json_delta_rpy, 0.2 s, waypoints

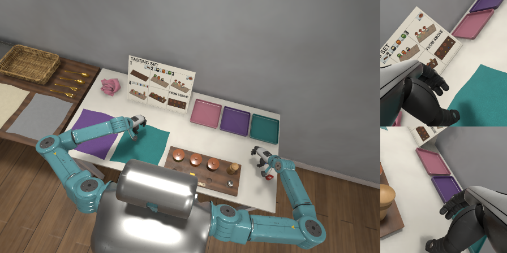R 428 -452 973, 0 0 -100, 90 43 0, 54, tips 15 13 125, 21 82 125, 4 82 126. L 467 217 982, 0 0 -100, -94 33 0, 41, tips 15 -19 124, 21 -74 125, 4 -75 125. Base. Camera -17 -52 2051, 46 0 -89, 18 -98 10

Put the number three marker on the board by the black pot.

{"right": {"position": {"x": 40.0, "y": -84.8, "z": -12.9}, "rotation": {"roll": -0.4, "pitch": 0.1, "yaw": -7.9}, "grip": 0.58, "thumb": {"thumb_x": 0.0, "thumb_y": -1.8, "thumb_z": 0.1}, "index": {"index_x": 0.0, "index_y": -0.7, "index_z": 0.0}, "middle": {"middle_x": 0.0, "middle_y": -0.3, "middle_z": 0.3}}, "left": {"position": {"x": -0.2, "y": -1.0, "z": -0.1}, "rotation": {"roll": -0.1, "pitch": 0.2, "yaw": -0.3}, "thumb": {"thumb_x": 0.3, "thumb_y": -0.1, "thumb_z": 0.0}, "index": {"index_x": 0.1, "index_y": -0.8, "index_z": 0.0}, "middle": {"middle_x": 0.0, "middle_y": -0.5, "middle_z": 0.1}}, "base": {"forward": 0.0, "left": -0.3, "turn_left": 0.0}}
